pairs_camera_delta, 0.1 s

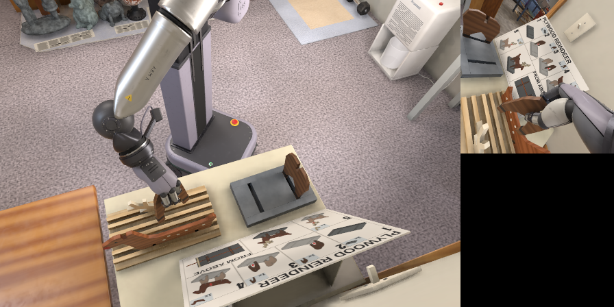R -129 86 649, -2 56 83, 74 57 -36, 5, tips 13 29 105, 18 46 106, 4 46 105, -10 45 103. Base. Camera 794, 4 -52 -85

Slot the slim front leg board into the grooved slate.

position x=+40 y=-15 z=-1 rotation rx=+1.6 ry=-6.9 rz=-10.9 grip=-5 thumb thumb_x=-1 thumb_y=+11 thumb_z=-3 index index_x=-1 index_y=-7 index_z=-2 middle middle_x=+0 middle_y=-2 middle_z=-1 ring ring_x=+0 ring_y=-1 ring_z=+0 | base forward=+0 left=+0 turn_left=+0.0
